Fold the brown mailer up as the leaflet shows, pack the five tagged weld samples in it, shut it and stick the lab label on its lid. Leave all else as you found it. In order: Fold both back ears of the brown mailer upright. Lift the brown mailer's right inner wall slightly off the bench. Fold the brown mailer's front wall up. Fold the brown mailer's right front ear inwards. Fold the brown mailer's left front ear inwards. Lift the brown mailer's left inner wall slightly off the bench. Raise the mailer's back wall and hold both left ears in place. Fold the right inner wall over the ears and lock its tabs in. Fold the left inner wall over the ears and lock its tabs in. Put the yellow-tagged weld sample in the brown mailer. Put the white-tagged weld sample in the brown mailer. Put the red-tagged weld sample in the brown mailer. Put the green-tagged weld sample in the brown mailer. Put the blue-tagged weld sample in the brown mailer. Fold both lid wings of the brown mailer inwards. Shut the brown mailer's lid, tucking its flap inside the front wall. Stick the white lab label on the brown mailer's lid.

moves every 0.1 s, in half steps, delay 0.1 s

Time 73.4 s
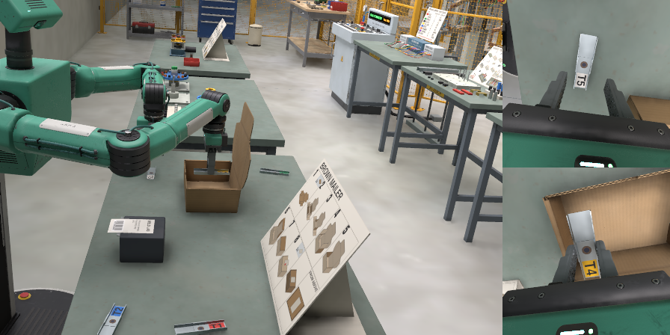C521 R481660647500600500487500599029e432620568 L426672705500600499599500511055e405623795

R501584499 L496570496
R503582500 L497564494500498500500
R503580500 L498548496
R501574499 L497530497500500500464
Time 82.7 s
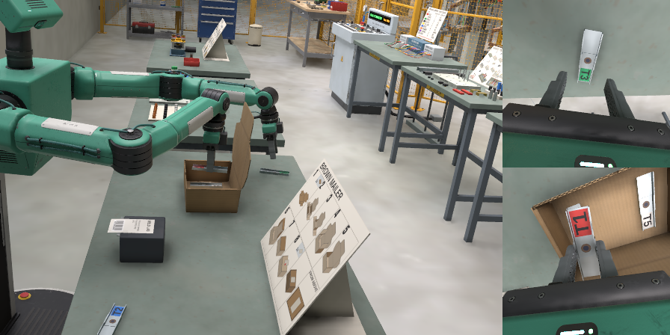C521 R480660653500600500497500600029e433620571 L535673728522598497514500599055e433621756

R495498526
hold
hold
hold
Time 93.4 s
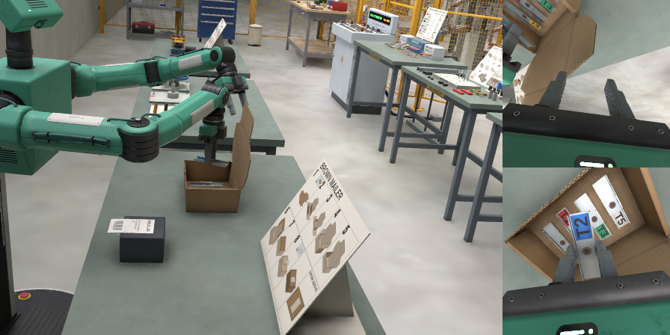C521 R479659665500600500530500596029e435616583 L501630710536580453572508569056e411617789

R497502500
R497528500
R497558497
R500574497
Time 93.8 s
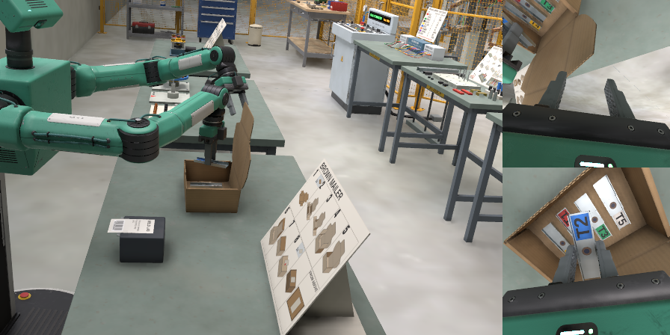C521 R479662666500600500529500596029e435618584 L501630710536580453572508569056e411617790

R501574499
R500574500
R499572499
R498552496
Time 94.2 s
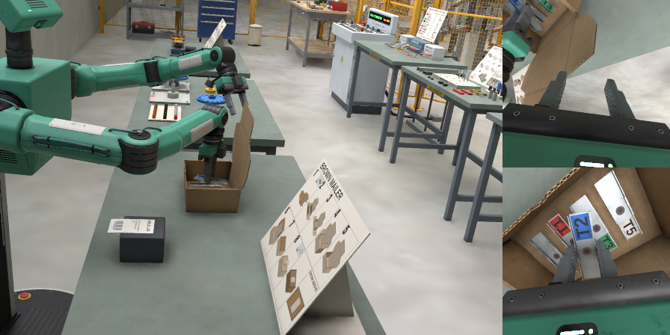C521 R479678666500600500529500596029e435626584 L501630710536580453572508569056e411617790

R498530496501500499514
R497512497500500500509
R497502497500500500500
hold
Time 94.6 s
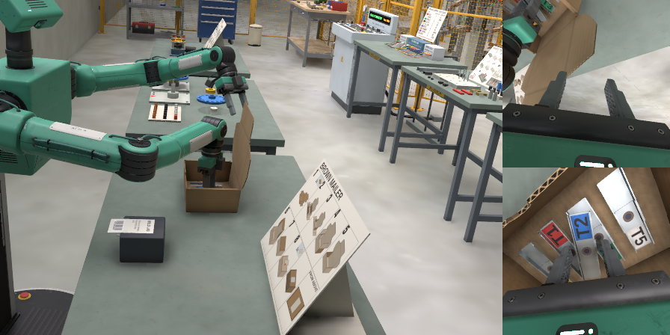C521 R479686665500600500529500596038e434630584 L501630710536580453572508569056e411617790

R499490499
R498456496
R497416494
R497394494
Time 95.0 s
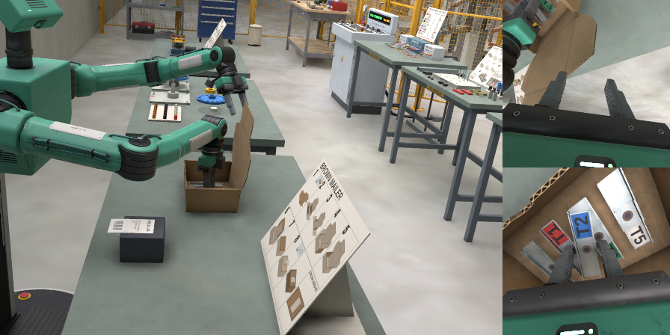C521 R479683665500600500529500596038e434628583 L501630710536580453572508569056e411617790

R497394492501504501518
R500408467506514503500
R505418439509526505500
R507432419513534507500
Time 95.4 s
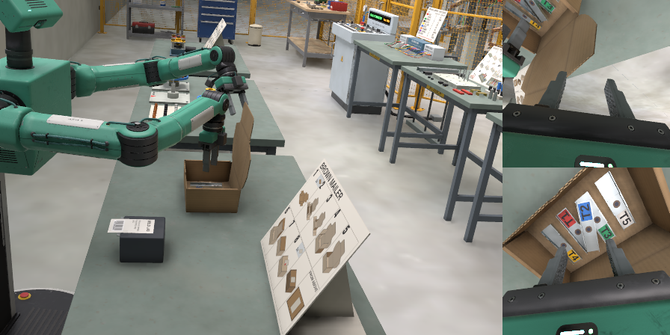C521 R479662662499600502533499594056e435618580 L501630710536580452572508569056e411617790

R508440415514538508500
R508446412516540509500
R509446413516540509500
R512446410514540508500
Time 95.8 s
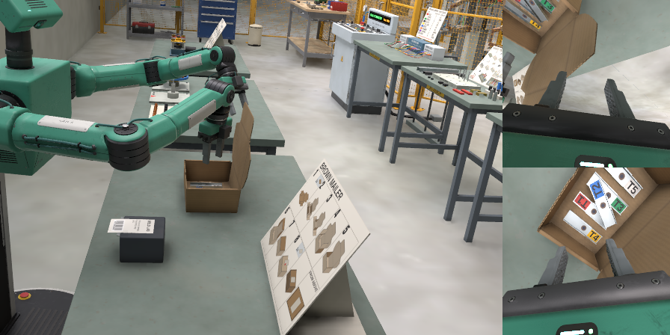C521 R482649645496599512557492582056e431615564 L501630710536580453572508569056e411617790

R511448412513540509500
R511446412514540508500
R512444413514540508500
R515444413516542509500
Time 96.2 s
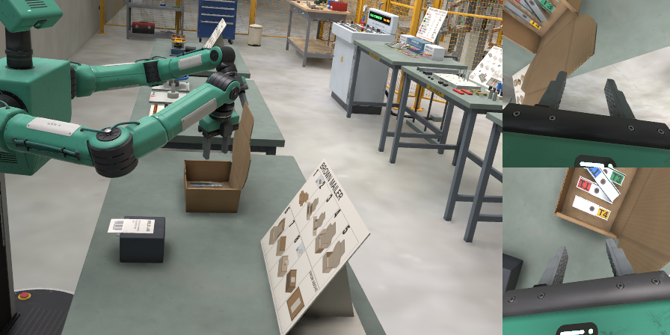C521 R484638627495597524579489561056e426613550 L501630710536580453572508569056e411617790

R521448421517548511500
R535460453522558512500
R552472491526570513500
R568492533529576516500
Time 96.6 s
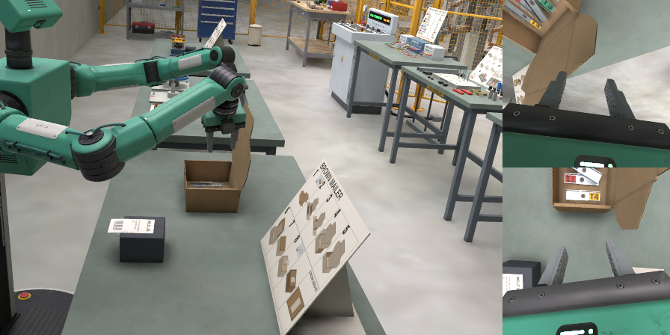C521 R490628612499593538596490528056e420612541 L501630710537580453572508569056e411617790

R576508562529578516500
R577518576529578516500
R571514574526574513500
R544508546517546508500
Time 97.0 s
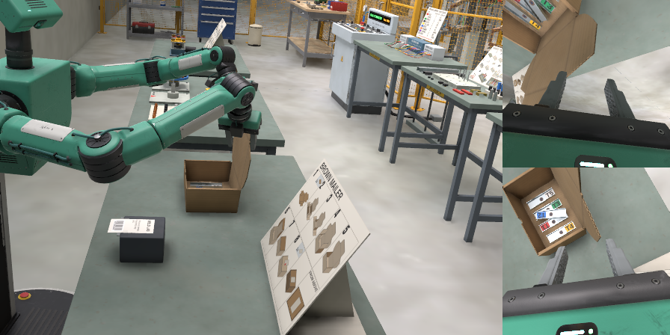C521 R505629623514584553596502471056e424615546 L501630710536580453572508569056e411617790

R516502521507518501500
hold
hold
hold
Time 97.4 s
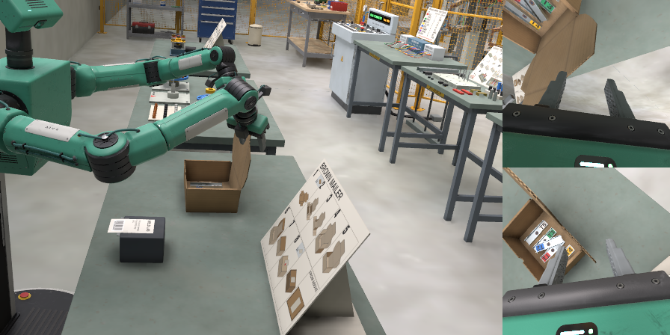C521 R511630629522580555588508453056e425616549 L501630710536580453572508569056e411617790

hold
R497500497
hold
hold
hold
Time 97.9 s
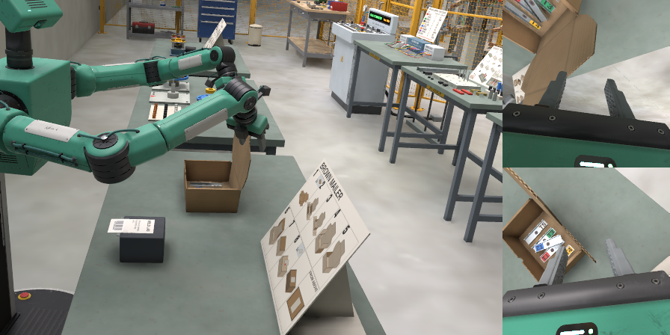C521 R511630629522580555588508453056e425616549 L501630710536580453572508569056e411617790

L497496497
R499496499
Re503506508 Le507510493
hold
Re505512510 Le508516491
Re505510513 Le511516491
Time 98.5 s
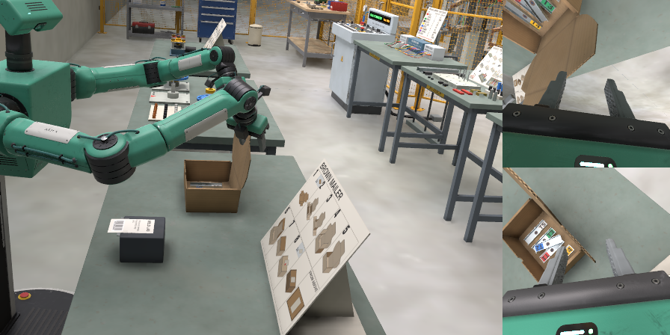C521 R511630628522580555588508453056e425617550 L501630710536580453572508569056e411618789

Re505516513 L497498500e511522491
Re505516513 Le510518490
Re505516513 Le508518488
Re505520515 Le511524488
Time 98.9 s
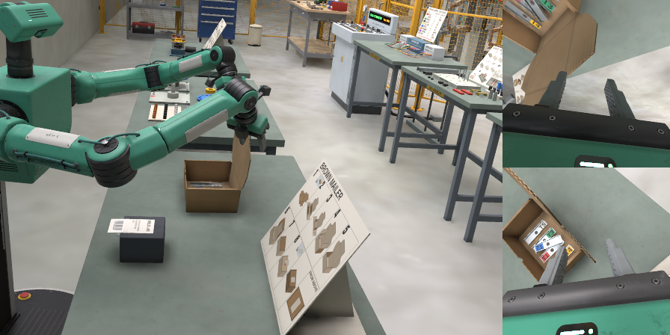C521 R511630629522580555588508453056e426619551 L501630710536580452572508569056e412622788

Re505518515 Le512524487
Re505516515 Le511520488
Re503516514 Le509518487
Re503518517 Le511522485
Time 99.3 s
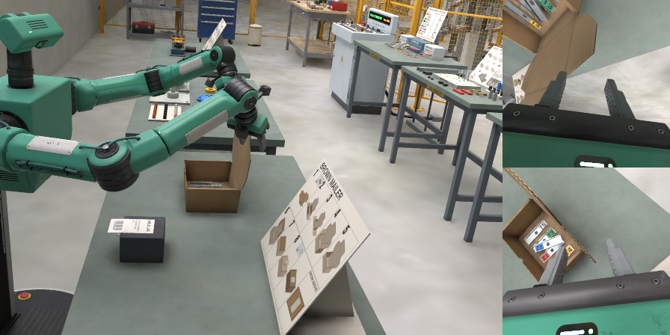C521 R511630629522580555588508453056e426623553 L501630710536580453572508569056e414626787

Re505518518 Le512526484
Re505516518 Le511520485
Re503514517 Le509518487
Re503516517 Le509518487
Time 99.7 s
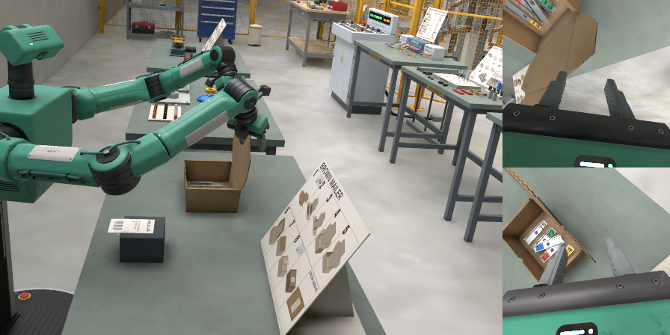C521 R511630629522580555588508453056e427626555 L501630710536580453572508569056e415630785

Re503514517 Le509518484
Re502514518 Le508518486
Re502516521 Le509520484
Re502516521 Le509520484
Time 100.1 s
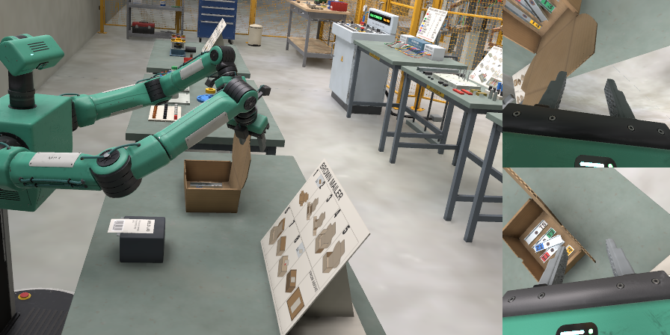C521 R511630629522580555588508453056e427629558 L501630710536580453572508569056e416634783

Re501514520 L497498497e509518484
Re501514520 Le508518486
Re501512520 Le508514486
R497500497e502510515 L499498499e505510488
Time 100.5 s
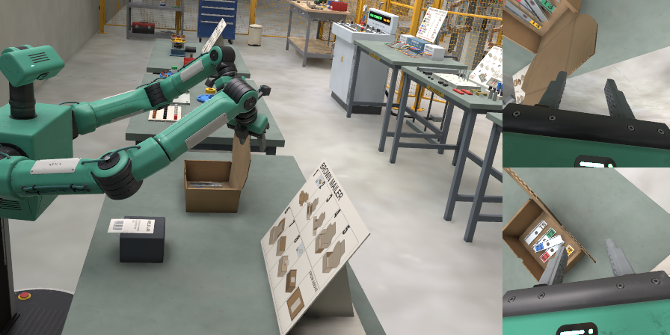C521 R511630628522580555588508453056e427632561 L501630710536580453572508569056e417638780

R497500497e500506511 Le505508491
hold
hold
hold
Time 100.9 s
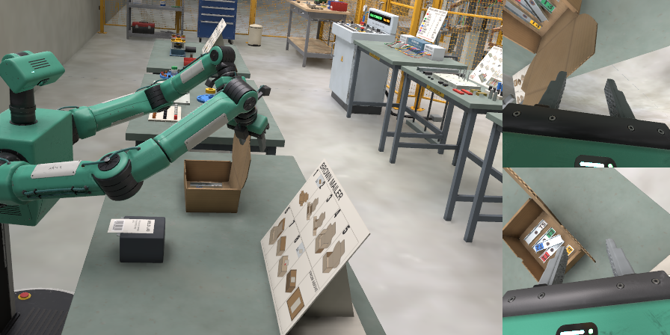C521 R511630628522580555588508453056e427633562 L501630710536580453572508569056e418639779

hold
hold
Re496490502
Re490476496
Re487466493
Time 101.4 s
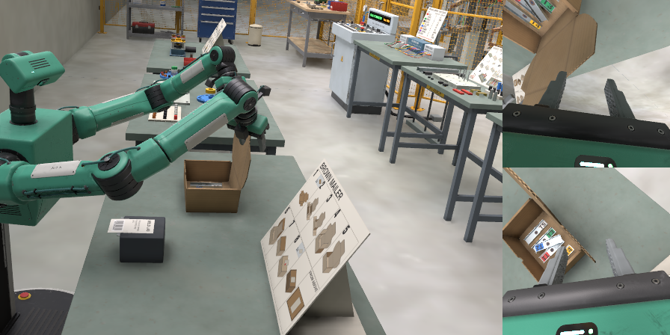C521 R511630629522580555588508453056e426632562 L501630710536580453572508569056e418639779

Re486464495
Re486464498
Re486464501
Re486464503
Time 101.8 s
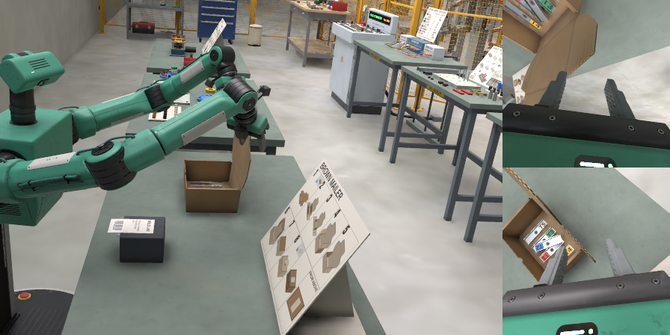C521 R511630628522580555588508453056e423625560 L501630710536580453572508569056e418639779

Re489470506
hold
hold
hold
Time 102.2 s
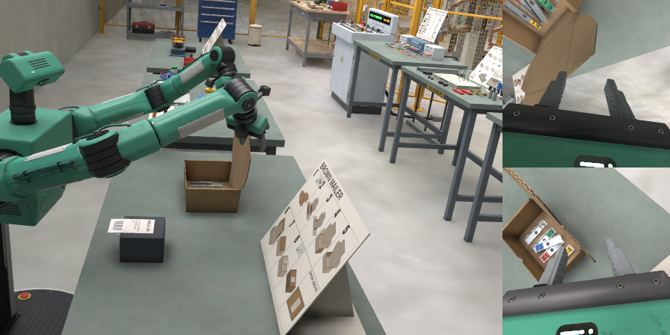C521 R511630628522580555588508453056e420618560 L501630710536580453572508569056e418639779

hold
R496504499 L496504499
R494532500 L493532496
R493566499 L490564493
R493584496501502501500 L490584490499500501500
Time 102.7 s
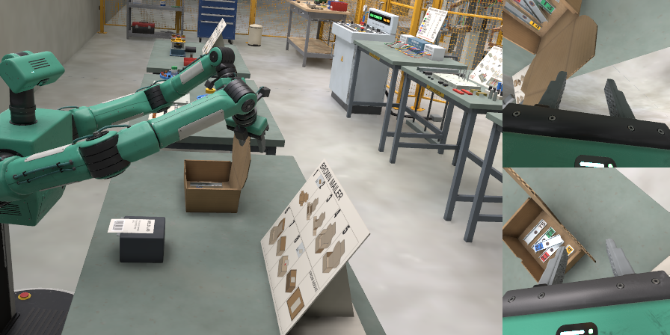C521 R511632629522580555588508453056e420619558 L500632710537580453572508569056e417641780

R489578498501500501469e497532468 L488578489499498501469
R476546497 L477546490
R462510497500500500460 L463512490500500500460e484504518
R455492502500500500475 L457494485500502500475e490498510
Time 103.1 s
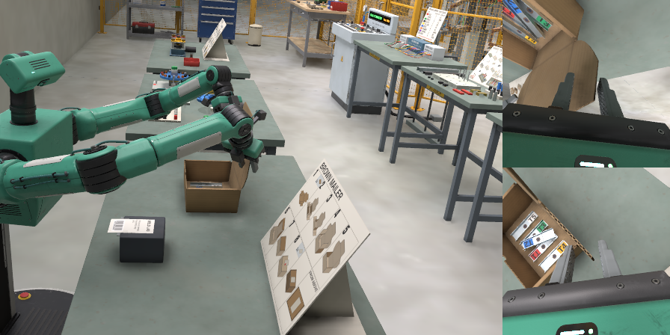C521 R509648628522580555588509453025e419625550 L498648708537580453571509570025e415649785

R462492503500502500500 L464494483e495498506
R477494498500506500500 L477494490501494501500
R483494503500514500500 L485494489500486500500
R478496512497540497500 L485496484504462498500
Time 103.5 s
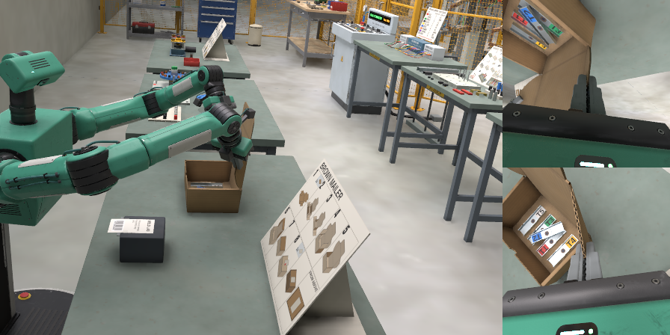C521 R502647629523581555587508452002e416624545 L491647705537580453571508570002e413648787

R470496521496566496500 L479494473507434498500
R467494527494580495500 L473494464508420497500
R471496531494582495500 L476496461507418495500
R474502531498576487500 L482502461505424488500
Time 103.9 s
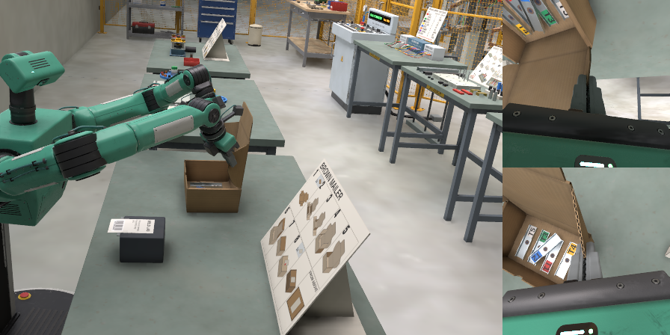C521 R497647632544581538560504420002e408612544 L488646700553581475537504593002e414642785

R473506529502568480500 L482508464504432481500e535464442
R473506521503552476500 L479510470502450477500e524474457
R471506514505536474500e476452543 L478512477502466472500
R469516504506518462500e468458522 L472522483503482462500
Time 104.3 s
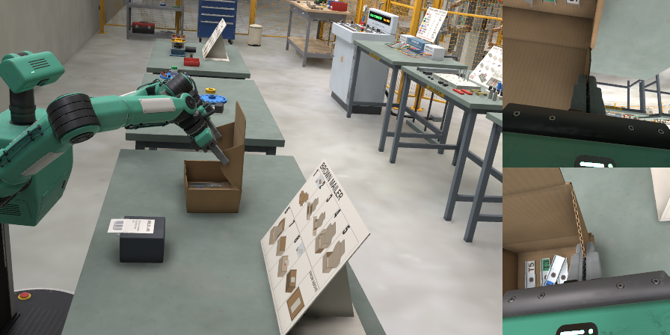C521 R492648638567574510516500401002e402595556 L484648694567574508488500599002e420635774

R462528497507506449500e473472505 L464530486507494449500
R459536495506500446500e495500493 L460534490509500443500
R463536496505498447500e524526492 L464536491508502445500
R473534500505498456500e538538497 L473534494507500452500
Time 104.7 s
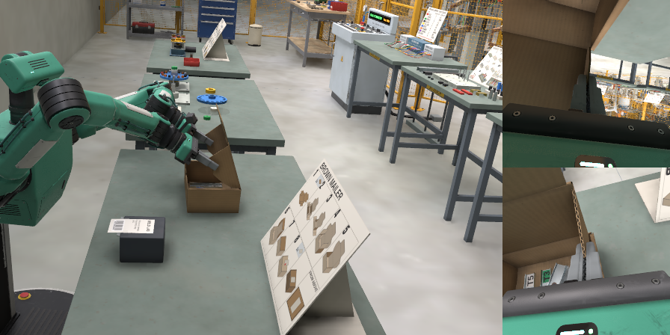C521 R485653638588548507507502400002e397590558 L477653691586548516481502598002e421637774

R482526502504498466500e538536503 L481526496506500464500
R487516505502498480500 L489516498505502477500
R492504503501498490500 L493508499502502489500
hold
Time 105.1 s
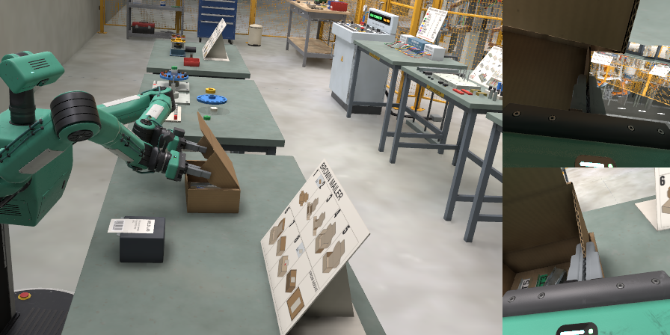C521 R481659637597524509509504400002e404596557 L474659691595524517482503598002e422641774

hold
hold
L498500496500502500514
hold
hold
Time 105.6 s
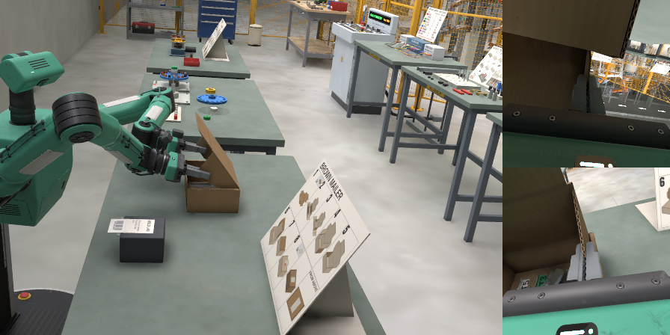C521 R480660637597522509509504400002e404597557 L473659691596523517482504598006e422642774

L499498499501500499500
L480494498
L449486496
L421476495500502500540e501480487
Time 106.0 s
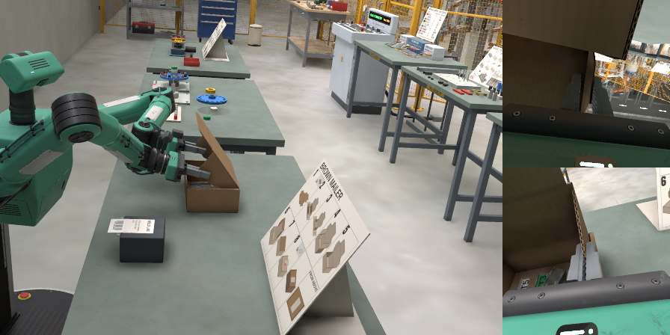C521 R480660638597523510510504401002e404597557 L472659691596523517482503598016e422642774

R499498499499502499500 L403470490503504503540e502466483
L419460502513518518540e470452524
L456448527531542540520e412456593
L482436552543560554500
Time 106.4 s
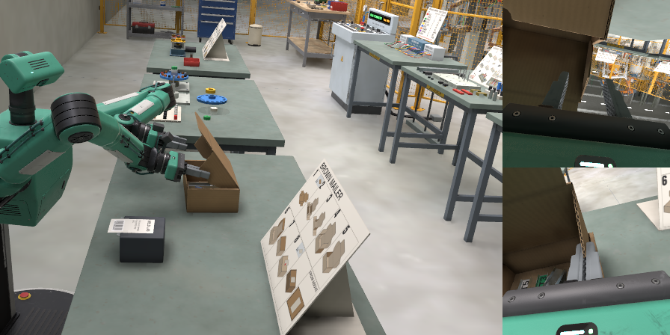C521 R480660638597524510510504401002e404597557 L456654689596527512488499599056e420635774

L490430561543568559500
L498428552543570559500
L509428541543570559500
L531436523545568558500
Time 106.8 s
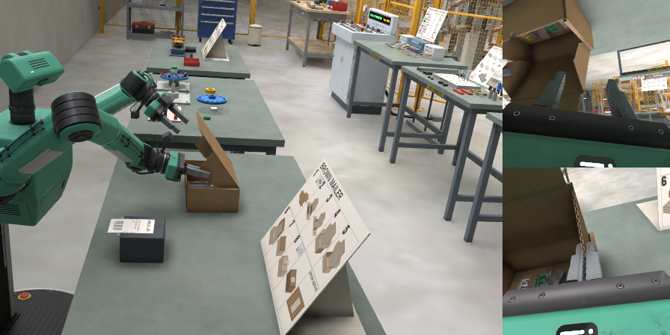C521 R480659638597524510509503400002e404596557 L453641701576563486538474589059e397631796

L553444505543566556500e553448434
L570454489540560551500e571438405
L581456480539556547500e582440382
L581462471537552542500e570430366
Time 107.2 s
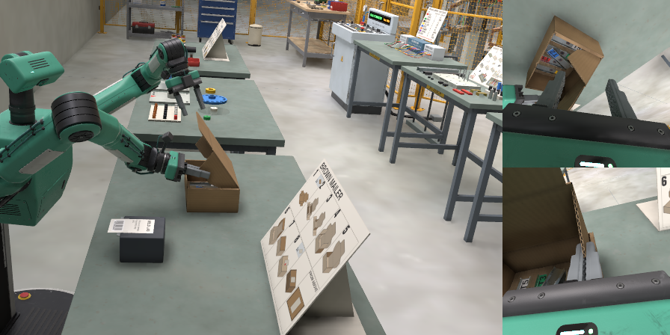C521 R480660638597524510509503400002e404596557 L464629703536592482583477551059e405622785

L578466460534548540500e554416348
L559474445525536529500e531418354
L534488428516520515500e512432381
L515502419e501446405
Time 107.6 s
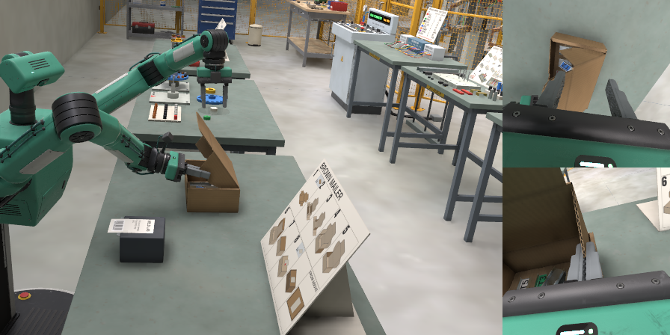C521 R481660638597523510510503401002e404596557 L479622695504600496599497517059e417607756

L505508412e504468422
L500508429e509490443
L499506463
L498502493
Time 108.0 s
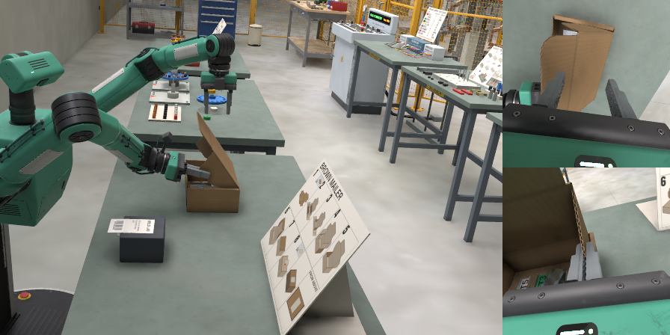C521 R480660638597524510509503400002e404596558 L482623679502600500599498514059e417599740

hold
L497498500500500500500
L487508502
L472522504500502500500
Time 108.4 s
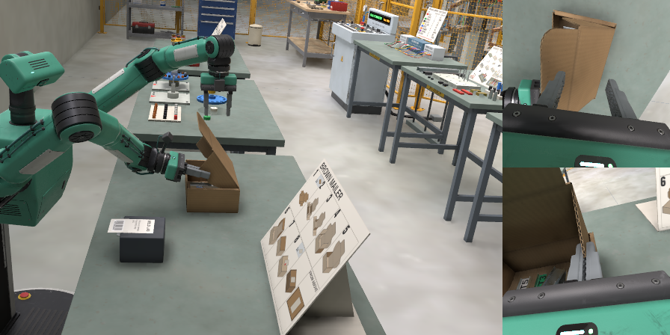C521 R480660638597523510509503400002e404596557 L482623678502600500599498514059e417599739

L461534504
L460540502
L467544500e500510527
L479548499e504512520
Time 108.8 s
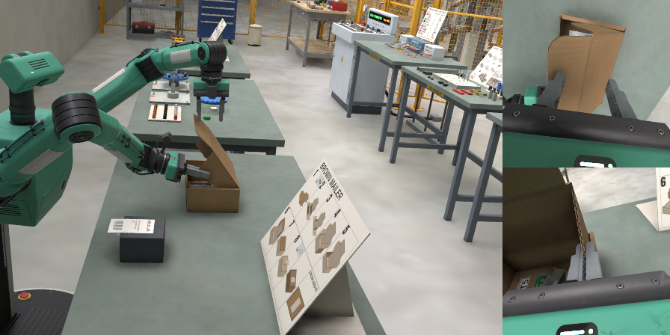C521 R480660638597523510509503400002e404597558 L475630678502600500599498513059e416600747

L490550499e508516515
L499550501e510520512
L506546503e510518507
L511542502
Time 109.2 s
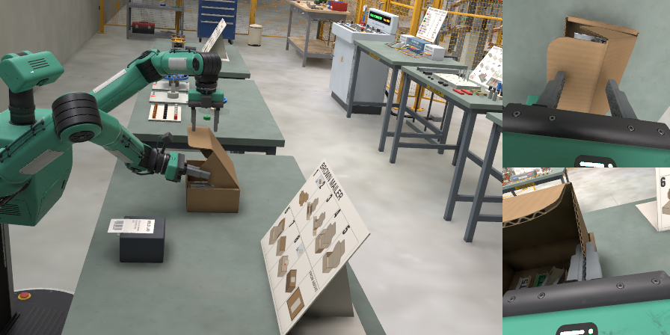C521 R481660638597523509509503400002e404596558 L472639678502600500599498513060e417603751

L519538504
L520534505
L520528505502500491494
L516518504503500476500
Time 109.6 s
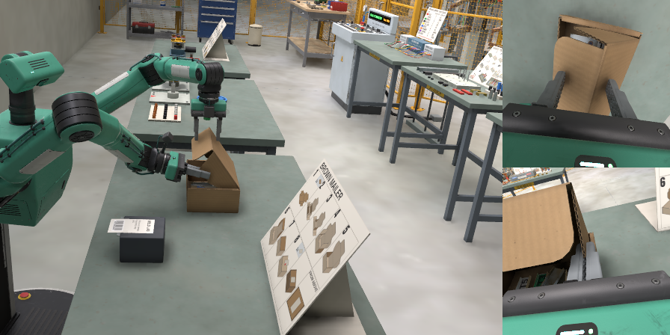C521 R481660638597523509509503400002e404596558 L475646678502600500599499513060e419606751

L513508504504500466485
L511504502504500466500e482486516
L508504500503500476500
L506502500501500487500
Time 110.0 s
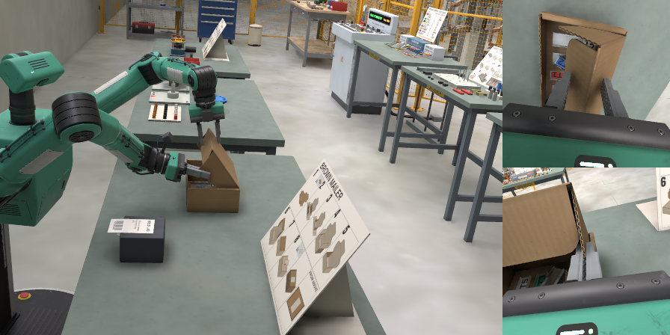C521 R481660638597523509509503400002e404596558 L478649679520598502597480513044e416605755

L501502501501500496500
hold
L500500500501500499490
hold
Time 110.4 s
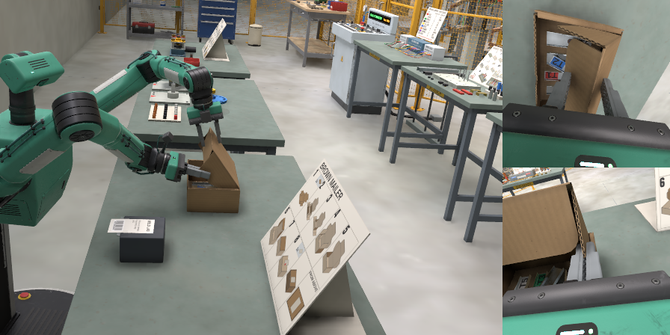C521 R481660638597523509508502400002e404596558 L479649679526597503596474512044e415604756

hold
hold
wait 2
R497498500501500499514
L499502499500500500504
